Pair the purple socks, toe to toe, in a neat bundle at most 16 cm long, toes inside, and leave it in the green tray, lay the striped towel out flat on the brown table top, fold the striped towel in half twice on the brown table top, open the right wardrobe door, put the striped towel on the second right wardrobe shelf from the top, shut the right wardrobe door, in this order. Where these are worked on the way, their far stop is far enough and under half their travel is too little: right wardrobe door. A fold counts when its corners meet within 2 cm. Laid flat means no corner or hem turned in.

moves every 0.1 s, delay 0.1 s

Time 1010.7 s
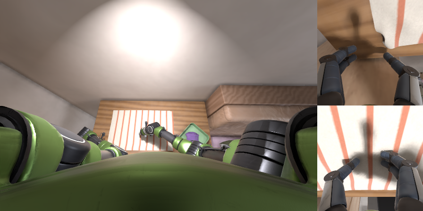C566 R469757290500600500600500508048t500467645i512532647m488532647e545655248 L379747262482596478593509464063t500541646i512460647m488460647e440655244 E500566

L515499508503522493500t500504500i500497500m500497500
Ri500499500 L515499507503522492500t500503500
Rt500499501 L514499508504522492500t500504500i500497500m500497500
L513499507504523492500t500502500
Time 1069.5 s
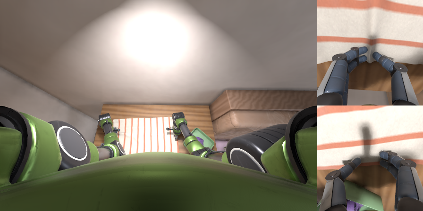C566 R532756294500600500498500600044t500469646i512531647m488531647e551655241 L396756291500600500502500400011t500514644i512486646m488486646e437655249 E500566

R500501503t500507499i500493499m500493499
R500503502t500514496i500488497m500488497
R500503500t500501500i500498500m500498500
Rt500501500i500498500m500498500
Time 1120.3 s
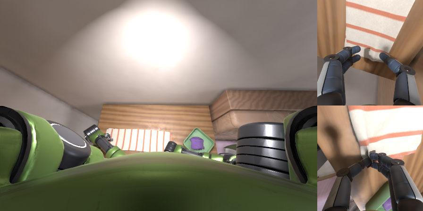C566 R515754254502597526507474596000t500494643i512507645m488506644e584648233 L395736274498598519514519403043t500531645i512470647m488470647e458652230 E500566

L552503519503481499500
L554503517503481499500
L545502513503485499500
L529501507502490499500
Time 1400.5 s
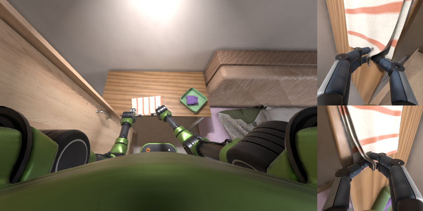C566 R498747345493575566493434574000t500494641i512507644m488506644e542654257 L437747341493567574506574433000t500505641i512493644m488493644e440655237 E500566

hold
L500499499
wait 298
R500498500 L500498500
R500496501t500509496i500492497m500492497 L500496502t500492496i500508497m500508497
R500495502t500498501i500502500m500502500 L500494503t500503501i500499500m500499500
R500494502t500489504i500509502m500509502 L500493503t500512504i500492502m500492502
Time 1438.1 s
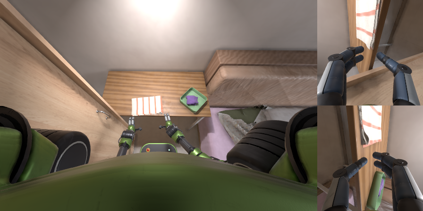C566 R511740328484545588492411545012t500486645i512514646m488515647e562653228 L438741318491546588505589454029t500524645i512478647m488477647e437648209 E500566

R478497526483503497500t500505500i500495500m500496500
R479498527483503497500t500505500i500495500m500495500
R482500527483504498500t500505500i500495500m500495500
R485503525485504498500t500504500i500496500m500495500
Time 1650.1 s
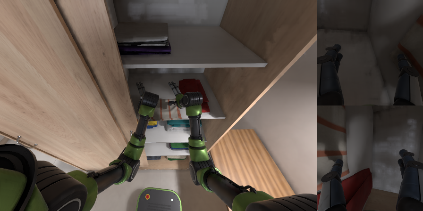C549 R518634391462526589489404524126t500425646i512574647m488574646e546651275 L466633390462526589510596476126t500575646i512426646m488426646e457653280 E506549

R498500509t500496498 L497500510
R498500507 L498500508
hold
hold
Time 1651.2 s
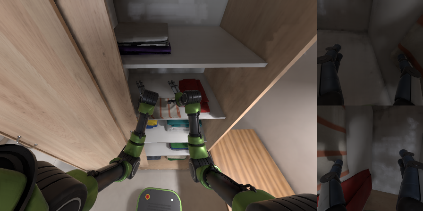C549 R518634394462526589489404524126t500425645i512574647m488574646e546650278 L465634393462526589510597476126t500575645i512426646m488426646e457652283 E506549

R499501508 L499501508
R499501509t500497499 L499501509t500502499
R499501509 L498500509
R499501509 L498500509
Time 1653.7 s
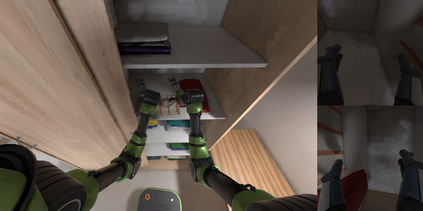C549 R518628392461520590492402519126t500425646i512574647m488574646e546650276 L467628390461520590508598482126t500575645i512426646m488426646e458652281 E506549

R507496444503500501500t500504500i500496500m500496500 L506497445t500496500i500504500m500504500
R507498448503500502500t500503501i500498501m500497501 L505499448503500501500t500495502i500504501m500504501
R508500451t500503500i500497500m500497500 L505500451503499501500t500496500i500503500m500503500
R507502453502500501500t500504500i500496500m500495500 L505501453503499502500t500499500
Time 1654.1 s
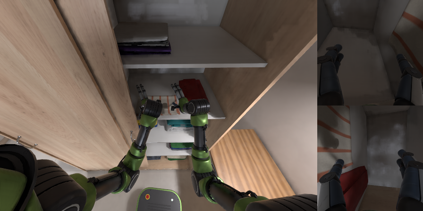C549 R520626376461517590493401516126t500428646i512571647m488571647e548656263 L469626374461517591507599485125t500572645i512430647m488430647e456656270 E506549

R506503453503500501500m500496499 L506501454t500496501i500503501m500503501
R506503453503500501500t500504499i500497499m500496499 L506503453503500501500t500497500i500503500m500503500
R507504453503500501500t500504500i500496500m500496500 L506504453503500501500t500496500i500509500m500509500
R506504455503500501500t500504500i500496500m500495500 L505505456503500501500t500497499i500505499m500509499
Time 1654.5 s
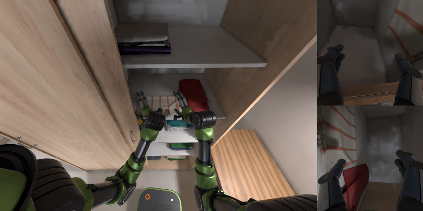C549 R522627361461514591495401513117t500432646i512566647m488566646e549660249 L470627360461514591505599487119t500568646i512432647m488432647e452659260 E506549

R504504459t500505500i500495500m500494500 L503505460t500496499i500503499m500503499
R503504466502499501500m500495500 L502505468502500501500t500496500i500504500m500503500
R503504474t500504500i500496500 L501504475t500495500i500504500m500502500
R503503484t500502500i500499500m500498500 L500503485t500497501i500503501m500504501
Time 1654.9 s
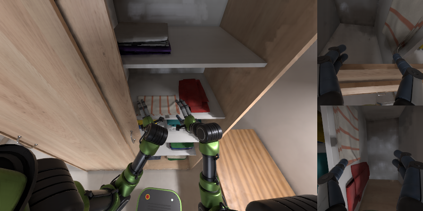C549 R524628349460512591495401511105t500438646i512561647m488560646e551661235 L472628348461511591504599490107t500563645i512438646m488439646e447661251 E506549

Rt500506501i500495501m500494501 Lt500493501i500505501m500507501
Rt500501500i500499500m500498500 Lt500498500i500502500m500502500
R500499498t500506501i500495501m500495501 L500500498t500494500i500505500m500504500
Rt500499499i500500499m500502499 Lt500502499i500499499m500497499
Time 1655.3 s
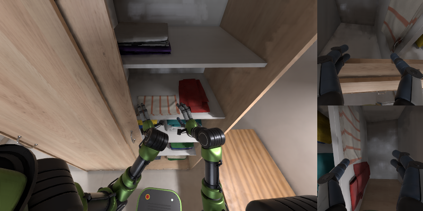C549 R525629345460511591496401510097t500442646i512558647m488556647e551661230 L472629344461510591504599491096t500557646i512443647m488445647e445661249 E506549

hold
hold
Rm500502500
R498502497t500501500i500499500m500498500 L500500496t500497500i500503500m500503500
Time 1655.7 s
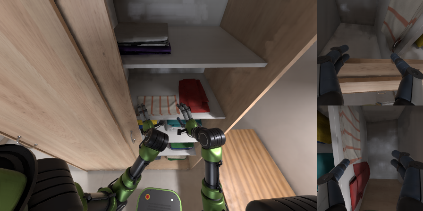C549 R525629345460511591496401510099t500441645i512557646m488557646e551661230 L472629344461510591504599491099t500559645i512443646m488443646e445661249 E506549

R496506493t500506501i500496501m500494501 L501502492t500493501i500506501m500506501
R494511487t500504500i500496500m500496500 L503505486t500494500i500506500m500506500
R491516480501501500500t500511500i500489500m500489500 L505508479499500500500t500495500m500505500
R489519474t500511500i500489500m500488500 L506509473498500499500t500497500i500503500
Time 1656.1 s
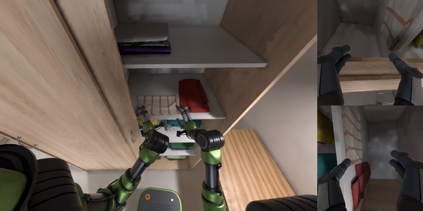C549 R524631343460511591496401510091t500446646i512554647m488553647e552661227 L473630341461510591504599491088t500553646i512448647m488448647e444661247 E506549

R488521472t500512500i500488500m500488500 L507510469t500498500i500503500m500503500
R489520473t500512500i500488500m500488500 L506509471498499499500t500495500i500505500m500505500
R490518478t500512500i500488500m500488500 L505509476i500505500m500505500
R493514484t500512500i500488500m500488500 L503506483t500495500i500505500m500505500
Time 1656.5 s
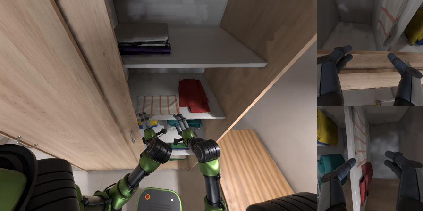C549 R521637335461510591496401509062t500460646i512540647m488539646e555659215 L475633333461512591505599489080t500549646i512452647m488452646e440661245 E506549

Rt500504500i500497500m500498500 L502504490t500499500i500501500m500501500
Rt500505499i500496500m500496500 Lt500495500i500504500m500504500
Rt500504500i500496500m500497500 Lt500497500i500502500m500503500
R499500498i500495500m500495500 Lt500495500i500504500m500504500
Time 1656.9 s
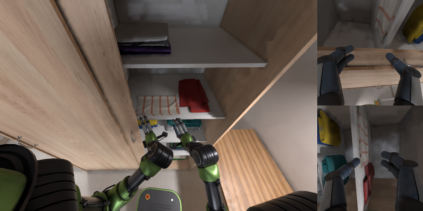C549 R519640332461510591496401509047t500468645i512533647m488532647e557657208 L476635330460513591505599488073t500545646i512456647m488455646e438661244 E506549

Rt500501500i500499500m500499500 Lt500499500i500501500m500501500
Rt500506499i500495499m500495499 Lt500501500
R501499502501500500500t500501500i500499500m500499500
R503498506503500501500t500505499i500496499m500497499 Lt500501500
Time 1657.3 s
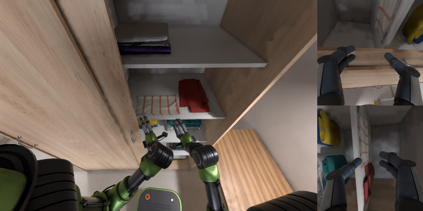C549 R519640332461510591496401509038t500473645i512528646m488528646e557657208 L476635330460513591505599488069t500543646i512457647m488457646e438661244 E506549

R508497514506500503500t500502500i500497500m500498500
R513496521510500504500t500504500i500495500m500496500
R518497528512500505500t500509501i500489501m500489501
R521497533514500506500t500504500i500490500
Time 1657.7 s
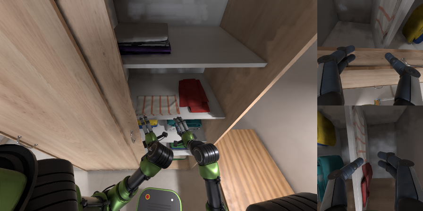C549 R522639337460503592499400503031t500476645i512524646m488525646e555657209 L476635330460513591505599488069t500544646i512457647m488457646e438661244 E506549

R523498537514501506500t500504500i500490500m500490500
R524498540513501506500t500505500
R524499541511501505500i500495500m500494500
R523500541510501504500t500505500
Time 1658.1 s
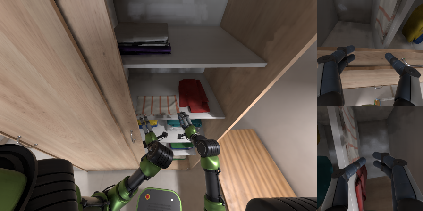C549 R528638349461487591505401488014t500483645i512514647m488514647e551659214 L476635330460513591505599488069t500544646i512457647m488457646e438661244 E506549

R520501538508500503500i500499500m500499500
R516500531507500502500t500504499i500496499m500497499
R512499522t500503500i500498500m500499500
Rt500503499i500497499m500496499
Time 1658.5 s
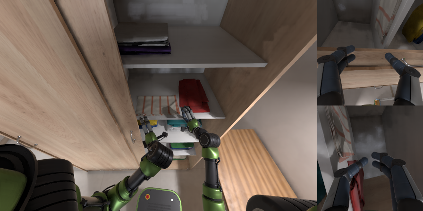C549 R535639360461478589508403479006t500488645i512511646m488511646e550660224 L476635330460513591505599488069t500544646i512457647m488457646e438661243 E506549

R503499504501501501500t500501500i500500501m500499500
hold
hold
hold
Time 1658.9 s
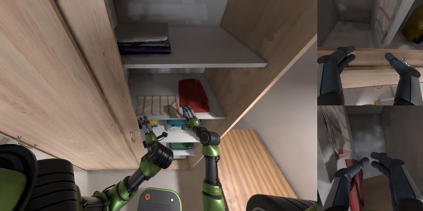C549 R536638362462476589509403478003t500489645i512510647m488509646e550661227 L476635330460513591505599488069t500544646i512457647m488457646e438661243 E506549

Ri500500499m500501500
R500499496t500499500i500501499m500502500 L499503498499501500500t500499500i500501500m500501500
R499499491499500499500 L497507495498501499500
R498499484498500499500t500498500i500502500m500503500 L494513490495502498500t500498500i500502500m500502500
R496498477497499498500 L491520486493503497500t500492499i500506500m500506500
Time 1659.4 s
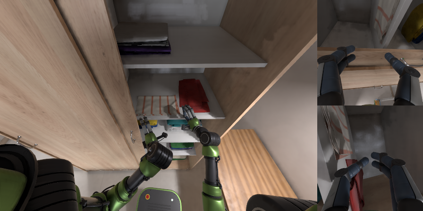C549 R536638361462477590509403479005t500488645i512511646m488511646e550660226 L475636329461514591505599487068t500543646i512458647m488458647e437661243 E506549

R494498472496499498500t500497500i500503500m500503500 L487527483491504497500t500499500i500501500m500501500
R492497470495500498500 L484534481489505496500t500491499i500507499m500507499
R491497469494500498500t500496500i500504500m500504500 L483540478488505495500t500498500i500503500m500503500
R490498469494500498500 L483543476487505495500t500494500i500504500m500504500
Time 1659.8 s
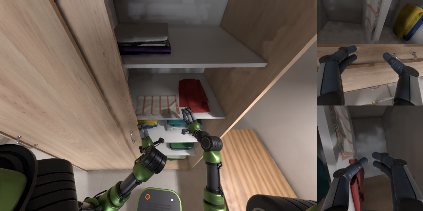C549 R534638353461482590507402483010t500486645i512513646m488513646e550660220 L472645325465524591508597477057t500537645i512463646m488463646e430660238 E506549

R489499469494500497500t500496500i500504500m500504500 L484545475487506495500t500488498i500509499m500509499
R489500470494500497500 L484546475487506495500t500497500i500502500m500502500
R488501471493501500500t500496500i500504500m500504500 L482549476487506496500t500493499i500507499m500507499
R487502472490504504500 L481552477487506496500t500504501i500499501m500499501
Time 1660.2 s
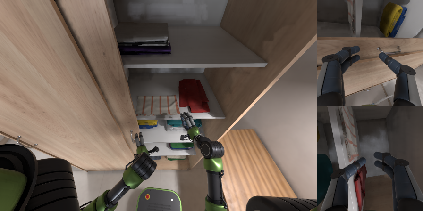C549 R531638344461489591504401490018t500482645i512517646m488517646e550658212 L467659317473538588511592463044t500530644i512468646m488468646e418656229 E506549

R485505472486508508500t500496500i500504500m500504500 L479555479487506497500t500502501i500501501m500500501
R482509472484510511500 L478557480487507497500i500499501m500499501
R480514472483512513500t500496500i500504500m500504500 L476559480487507497500t500498500i500502500m500502500
R478519472482512514500 L476562479487508497500t500494499i500504499m500504499
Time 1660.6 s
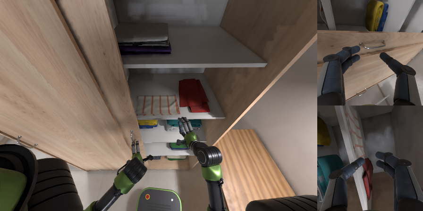C549 R526640336469500595512401504026t500478645i512521646m488521646e554656205 L461677311480551584511586450046t500532645i512469647m488469647e410650216 E506549

R476523474482512514500t500496500i500504500m500504500 L476563479486508497500t500498500i500502500m500502500
R474526477482512514500 L476563480487508497500t500495499i500505499m500505499
R473527481482513514500t500497500i500504500m500503500 L477561482487507497500t500501501i500501501m500501501
R472526485482513514500 L479560482487507498500
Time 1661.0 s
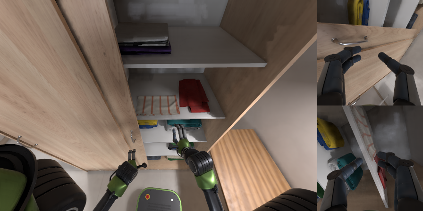C549 R519648328481514597529406519034t500474645i512525646m488525646e562655202 L453697305488563577508578438037t500527645i512473646m488472646e412645202 E506549

R470525489483513515500 L482559483488507498500
R467525492485514516500 L484558482489507499500i500499500
R464527495487514516500 L486560482491506499500
R462529496488514516500 L486564483491506500500
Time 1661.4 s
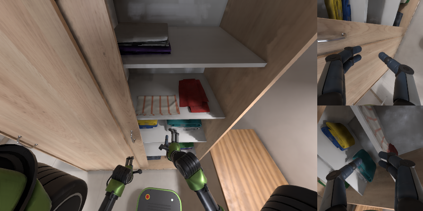C549 R510656325492529595547417529037t500472645i512527647m488527646e567656209 L447716300495572569505569428039t500529646i512472647m488472647e425643194 E506549

R462532496488514516500 L487566483492506500500
R462535497488515517500 L487565484492506500500
R463536498488515517500 L489561484492506500500
R463536498488515517500 L490556486491506500500
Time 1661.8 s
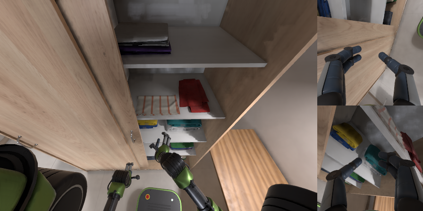C549 R498666324501540592565430530038t500472645i512527647m488527646e567658218 L444736295499578563500563422040t500529646i512472647m488472647e436646195 E506549

R462535498488514516500 L492550488491506500500
R461534498488514516500 L492544490491506500500
R460532498488514516500 L493535491492506500500
R460529497489514516500 L494525494493506500500
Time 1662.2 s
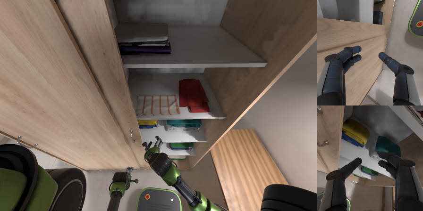C549 R486678323507552585580446526038t500472645i512527647m488527646e562660226 L441752291503583555494556417040t500529646i512472647m488472647e443649201 E506549

R461526497489514516500 L496515495494504500500
R462525498490513516500
R463523499490513515500
R463521499490512514500
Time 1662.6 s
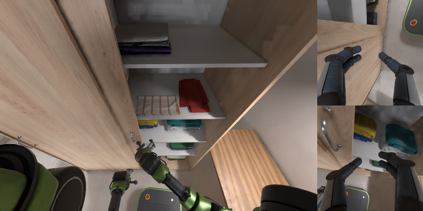C549 R474687323510563577591464518038t500472645i512527647m488527646e555661232 L440757289505586550491551414040t500529646i512472647m488472647e446652205 E506549

R462519499490512514500
R461518500490512514500
R461517501490512514500
R463516502490512514500
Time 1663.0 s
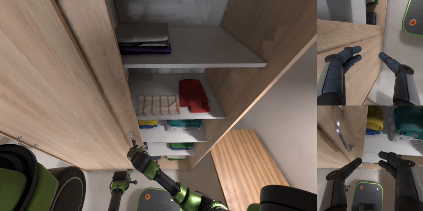C549 R463693323510572569597479508038t500472645i512527647m488527646e546661238 L440757289505586550491550414040t500529646i512472647m488472647e446652206 E506549

R465514502491512514500
R468511503492511513500
R472509503493509511500
R477506502494507509500
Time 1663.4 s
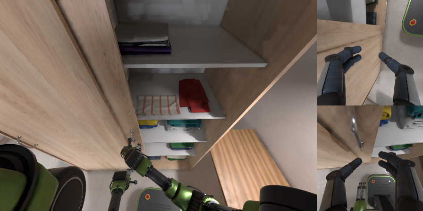C549 R452698324508579560600493496038t500472645i512527647m488527646e538660243 L440757289505586550491550414040t500529646i512472647m488472647e446652206 E506549

R483504501496505506500
R491502500497503504500
hold
hold
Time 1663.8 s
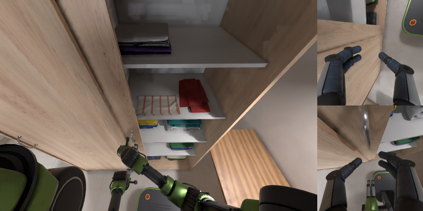C549 R446699324506583556600500491038t500472645i512527647m488527646e534659245 L440757289505586550491550414040t500529646i512472647m488472647e446652206 E506549

hold
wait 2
R502500500 L501500500
L502500501
R502500500
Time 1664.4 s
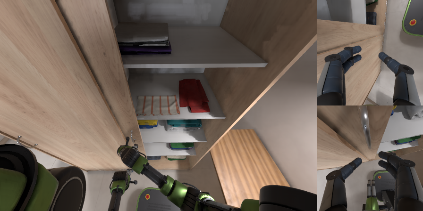C549 R446699324505583556600500491038t500472645i512527647m488527646e534659245 L440757289505586550491550414040t500529646i512472647m488472647e446652206 E506549

hold
hold
R501501506
R501502512
R501502518
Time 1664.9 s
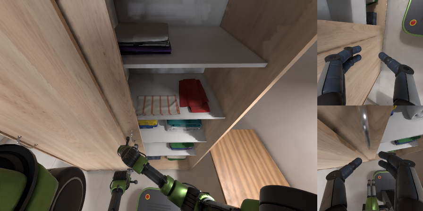C549 R446700325505583556600500491038t500472645i512527647m488527646e534659246 L440757289505586550491550414040t500529646i512472647m488472647e446652206 E506549

R501501519501501500500
R501501517
R501500515
R500501512500500500500
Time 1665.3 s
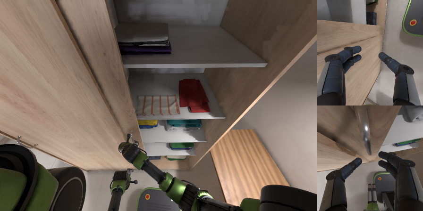C549 R447700330506583556599500490038t500472645i512527647m488527646e532658248 L440757289505586550491550414040t500529646i512472647m488472647e446652206 E506549

R500501511
R500500508
hold
hold
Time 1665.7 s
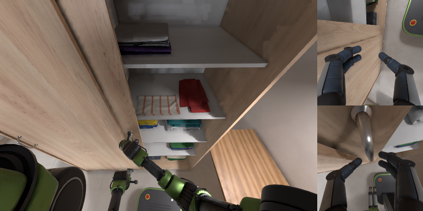C549 R446701334506583556599500490038t500472645i512527647m488527646e530657250 L440757289505586550491550414040t500529646i512472647m488472647e446652206 E506549

hold
hold
Rt500504500i500495500m500496500
hold
Rt500504500i500495500m500496500
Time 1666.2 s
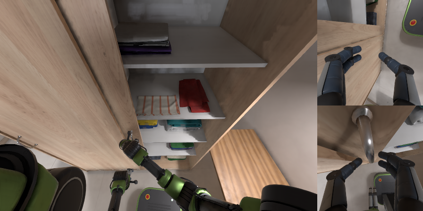C549 R446701335506583556599500490034t500474645i512526647m488525646e530657250 L440757289505586550491550414040t500529646i512472647m488472647e446652206 E506549

Rt500504500i500495500m500496500
Rt500504500i500495500m500496500
Rt500504500i500495500m500496500
Rt500504500i500495500m500496500
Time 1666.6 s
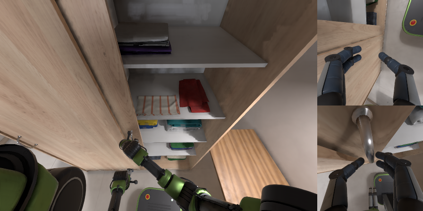C549 R446701335506583556599500490024t500479645i512520647m488520646e530657250 L440757289505586550491550414040t500529646i512472647m488472647e446652206 E506549

Rt500504500i500495500m500496500
Rt500504500i500495500m500496500
Rt500504500i500495500m500496500
Rt500504500i500495500m500496500
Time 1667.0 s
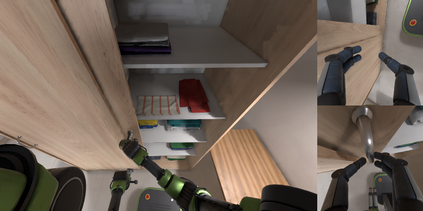C549 R446701335506583556599500490015t500483645i512514647m488516646e530657250 L440757289505586550491550414040t500529646i512472647m488472647e446652206 E506549

Rt500504500i500495500m500496500
Rt500504500i500495500m500496500
Rt500504500i500495500m500495500
Rt500504500i500495500m500501500
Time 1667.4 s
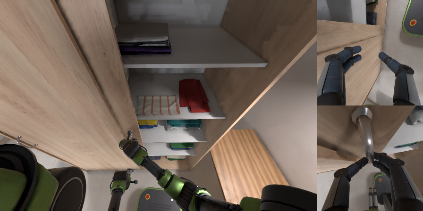C549 R446701335506583556599500490006t500488645i512509647m488512647e530657250 L440757289505586550491550414040t500529646i512472647m488472647e446652206 E506549

Rt500504501i500495500m500501500
Rt500501500i500498499m500498499
Rt500508496i500492496m500491497
Rt500515492i500487493m500485495
Rt500515491i500486493m500486494
Rt500515492m500486494
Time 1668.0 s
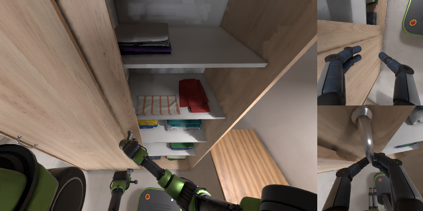C549 R446701335506583556599500490000t500492645i512505646m488510646e530657250 L440757289505587550491550414040t500529646i512472647m488472647e446652206 E506549

Ri500487494
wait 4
R502499498t500516492i500487494m500485494
R505499498t500517491i500486493
R509499498m500484493
R515499498t500519490i500485492m500483493
